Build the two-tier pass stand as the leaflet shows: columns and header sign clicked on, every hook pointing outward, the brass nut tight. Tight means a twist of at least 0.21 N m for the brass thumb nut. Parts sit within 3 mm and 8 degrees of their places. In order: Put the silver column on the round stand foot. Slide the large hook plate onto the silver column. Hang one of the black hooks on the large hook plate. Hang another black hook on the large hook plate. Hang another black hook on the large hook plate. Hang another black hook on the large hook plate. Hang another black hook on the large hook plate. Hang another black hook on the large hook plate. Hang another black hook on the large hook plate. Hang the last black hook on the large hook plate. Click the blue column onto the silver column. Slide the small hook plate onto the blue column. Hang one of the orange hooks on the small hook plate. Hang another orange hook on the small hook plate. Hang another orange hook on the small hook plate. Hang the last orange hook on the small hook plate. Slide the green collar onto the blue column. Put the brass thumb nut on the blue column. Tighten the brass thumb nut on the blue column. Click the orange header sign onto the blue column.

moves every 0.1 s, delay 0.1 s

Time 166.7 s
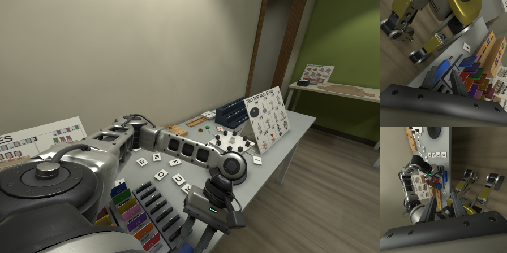C530 R564537252441571539559571461036e603513160 L496604290453576455412462528035e455555341 E548529

L491518512481532481500
L493519510484525485500
L496519507489518490500
L498516504495510494500
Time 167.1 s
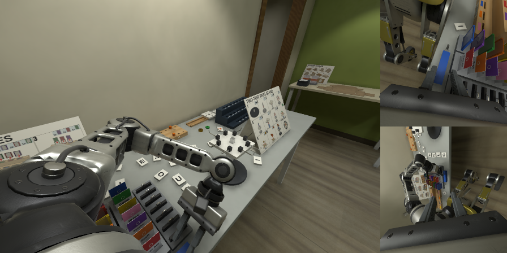C530 R564537252441571539559571461036e603513160 L492612295453576455427495568035e450557340 E548529

L499512501498504498500
hold
L500502500
hold
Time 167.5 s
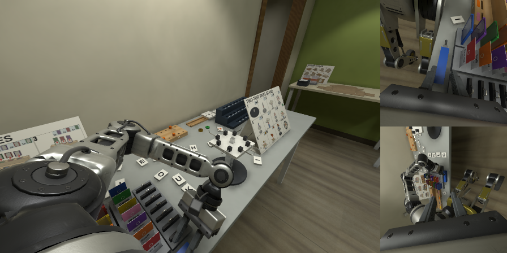C530 R564537252441571539559571461036e603513160 L492616296453576456431500573035e450559339 E548529

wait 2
L501501499
L502503499
L502508499501500500500
L502512498
L501515498
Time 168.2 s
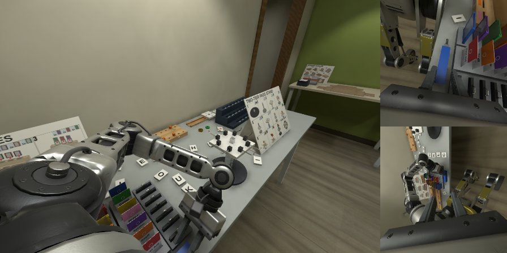C530 R564537252441571539559571461036e603513160 L492618295453577456431499573035e450560339 E548529

L501516500
L501513500
L500509500
hold
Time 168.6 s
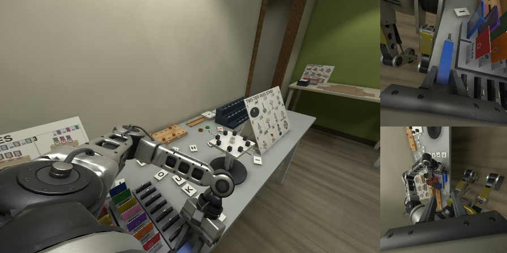C530 R564537252441571539559571461036e603513160 L493624295453577456431499573035e452562338 E548529

L500501500
hold
hold
L500500500500499499465
hold
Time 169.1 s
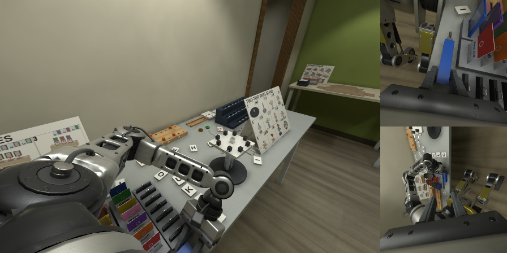C530 R564537252441571539559571461036e603513160 L493625295453577456431499573035e452563338 E548529

L500500500500500500500
hold
hold
hold
L500495500
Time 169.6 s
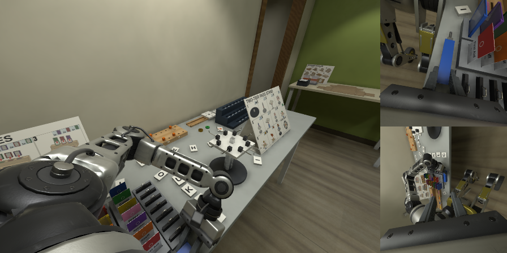C530 R564537252441571539559571461036e603513160 L493625295453577456431499572026e452563338 E548529

L500488500
L501479500500499500500
L503471500501497500500
L506468501503489499500
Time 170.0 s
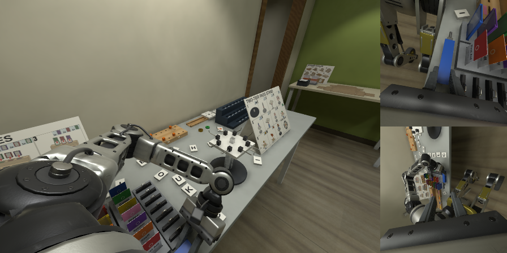C530 R564537252441571539559571461036e603513160 L493620295454577456431499572026e451561338 E548529

L507468504505480498500
L505472511506471497500
L503476519507463496500
L500482530505459496500
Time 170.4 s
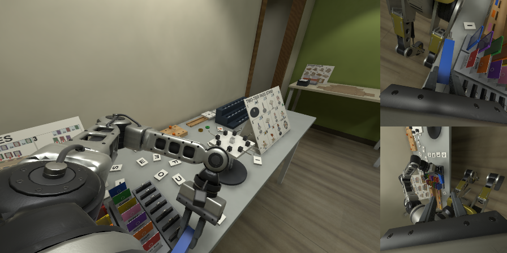C530 R564537252441571539559571461036e603513160 L495607297470582452413497550026e442553339 E548529

L499487539503460497500
L500495547500462497500
L503501551498466497500
L507507552497471498500
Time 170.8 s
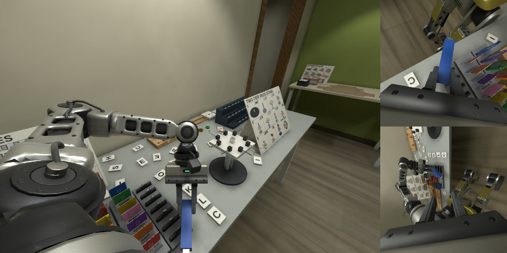C530 R564537252441571539559571461036e603513160 L495601313505585448400501492026e422542332 E548529

L511512551496474498500
L514516550495477498500
L515518549495481498500
L517520547496483498500e521513511
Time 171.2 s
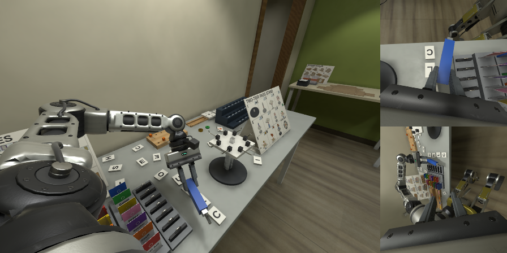C530 R564537252441571539559571461036e603513160 L499606336529581449412502453026e422542331 E548529

L518522543496485498500e526515512
L516523534497489499500e525515510
L512523523497493499500
L507518512499496499500
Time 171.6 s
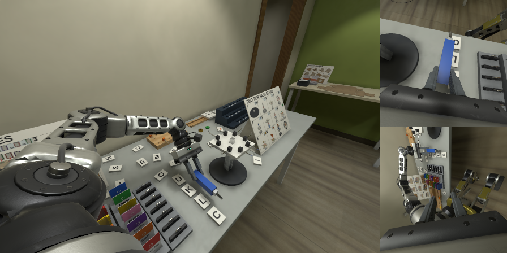C530 R564537252441571539559571461036e603513160 L506616354542577452424500435026e432549336 E548529

L503513504
hold
L500502499
hold
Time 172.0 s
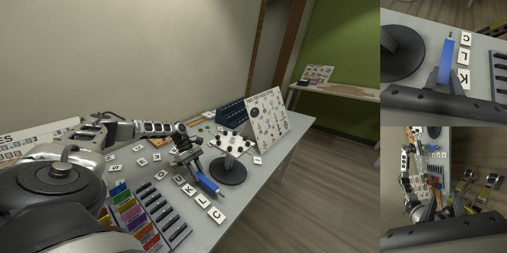C530 R564537252441571539559571461036e603513160 L508621358544576453427500432026e436552337 E548529

hold
L500499500
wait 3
L500502500
L500504500
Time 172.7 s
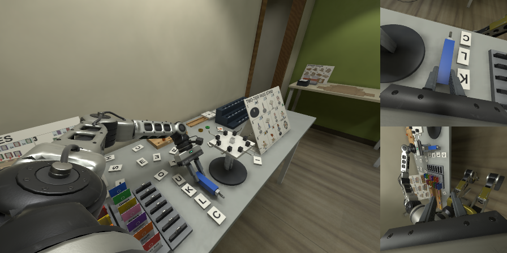C530 R564537252441571539559571461036e603513160 L508621357544577453427500432026e436552337 E548529

L500507500
L499508500
L499507500500499501500
L500505500
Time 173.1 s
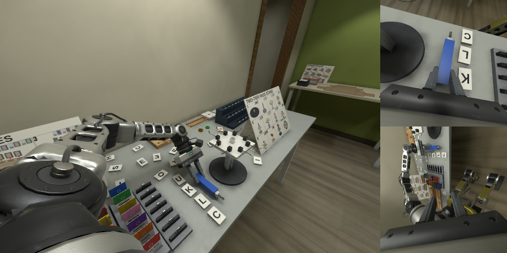C530 R564537252441571539559571461036e603513160 L508624357544576453427500432026e436553337 E548529

hold
hold
hold
L500500500500500500514
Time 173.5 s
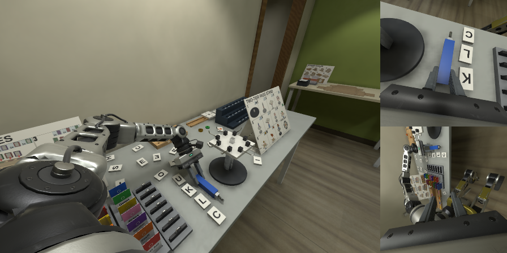C530 R564537252441571539559571461036e603513160 L508625357544577453427500431026e437554337 E548529

L500500500500500500509
hold
hold
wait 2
L500494500500500500509
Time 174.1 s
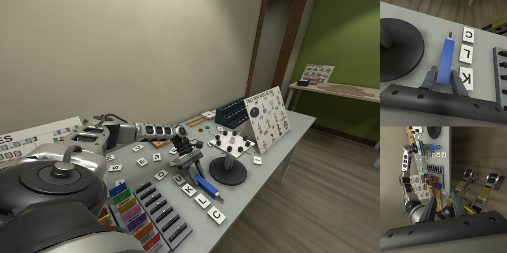C530 R564537252441571539559571461036e603513160 L508625357544577453427500431035e437554337 E548529

L500486500
L500477501
L500471500
L500474500
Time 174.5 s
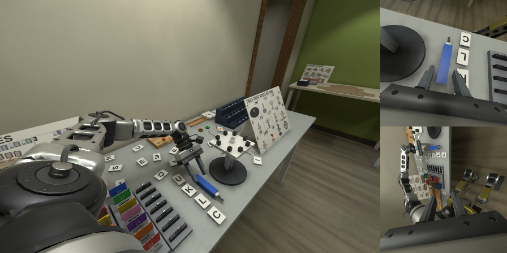C530 R564537252441571539559571461036e603513160 L508618358544577454427500431044e435552337 E548529

L499482500
L500491500
hold
hold
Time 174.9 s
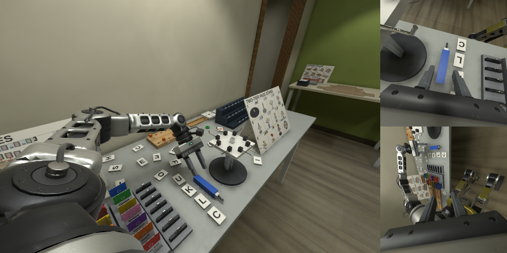C530 R564537252441571539559571461036e603513160 L508611358544577454427500431044e433549336 E548529

hold
Le502494502
hold
Le501490502
Le503490503
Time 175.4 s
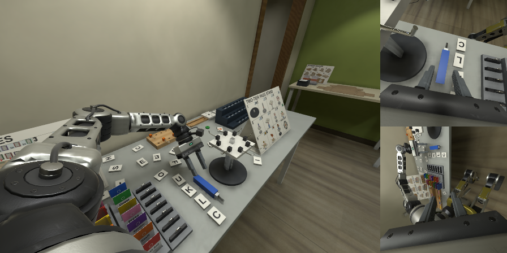C530 R564538252441571539559571461036e603513160 L508612357543577453427499431044e433547337 E548529

Le502490502
Le504490503
Le504490503
Le503491502
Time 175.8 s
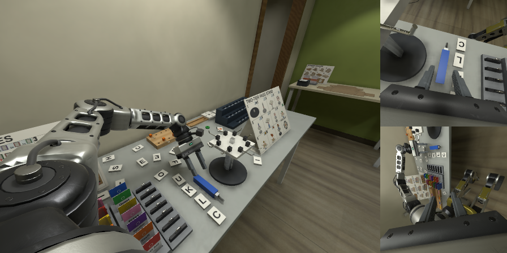C530 R563537252441571539559571461036e603513160 L508612357544577453427500431044e434543338 E548529

Le504491503
Le505490503
Le504490503
hold
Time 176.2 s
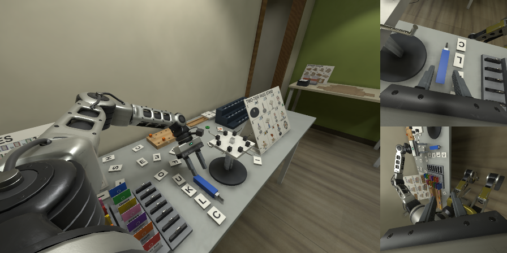C530 R563538252441571539559571461036e603513160 L508612357544577453427500431044e436539339 E548529

hold
hold
hold
L497500493499501502500
L493499483499503505500
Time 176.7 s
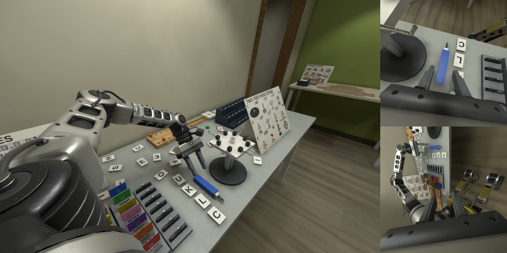C530 R564537252441571539559571461036e603513160 L508612357544577453427500431044e437537339 E548529

L488497470499504509500
L484496459499505512500
L479496452500506516500
L477496450501507519500
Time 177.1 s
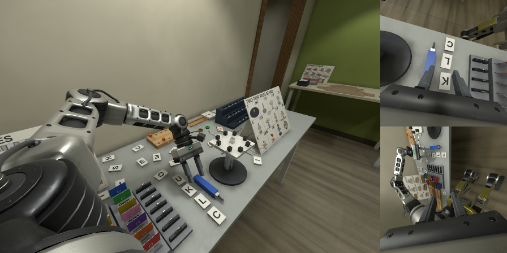C530 R564537252441571539559571461036e603513160 L503611345531581450424489435044e431536337 E548529

L476498454503508522500
L477501461507508526500
L480503474513509530500
L484503486519509532500
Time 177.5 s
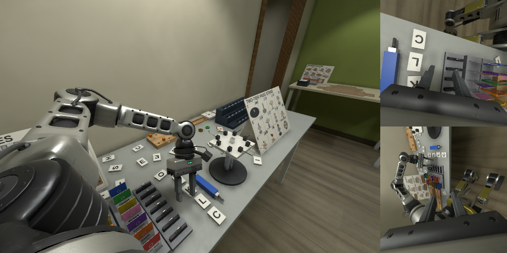C530 R564537252441571539559571461036e603513160 L493610326498588453425468442044e429535336 E548529

L490501499525508530500
L496499508530508526500
L505496518533508520500
L514495527533508514500
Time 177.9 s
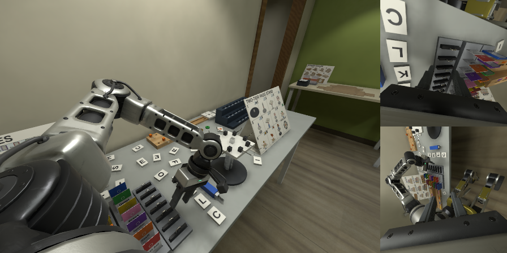C530 R563537252441571539559571461036e603513160 L488610324454588489434458437044e450531342 E548529

L523497536531507508500
L529501541527506504500
L533504543523506501500
L534506542520506499500
